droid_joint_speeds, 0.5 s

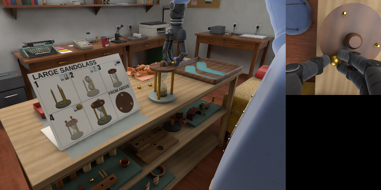R joints 147 40 -124 123 -74 38 165, 594 -227 215, 0 0 -100, 100 0 0, 14, tips 0 -18 176, 15 18 178, -15 18 178. Torso joints 438. Base. Camera 25 578 493, 63 -64 -44, -71 -70 -1

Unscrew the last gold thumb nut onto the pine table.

[0.05, -0.02, -0.09, 0.00, 0.07, 0.02, -1.25, 1.00, 0.000, 0.005, -0.002, 0.000, -0.002, -0.002, 0.000, -0.003, -0.002, 0.002, 0.000, 0.000, 0.000]
